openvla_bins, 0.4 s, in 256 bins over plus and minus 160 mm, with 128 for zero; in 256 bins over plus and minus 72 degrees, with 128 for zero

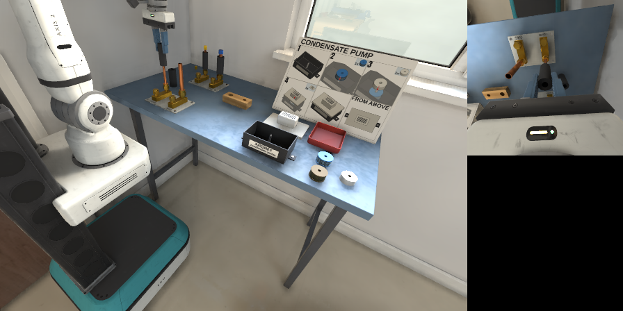R -271 -404 792, -9 76 64, -83 -41 37, 25. Camera 1222, 9 -76 -64

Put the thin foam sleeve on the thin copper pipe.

127 133 133 128 128 128 53
